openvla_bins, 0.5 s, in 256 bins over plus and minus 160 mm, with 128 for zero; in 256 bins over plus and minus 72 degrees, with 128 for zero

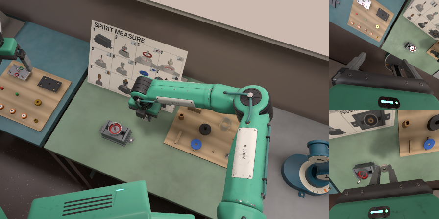R -71 28 1300, 0 45 89, 92 34 -17, 22. L -490 -137 1068, 1 44 90, 100 5 -3, 110. Base. Camera 1326, 0 -45 -89

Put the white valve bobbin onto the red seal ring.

43 135 126 128 128 128 34 128 128 128 128 128 128 255 128 128 128
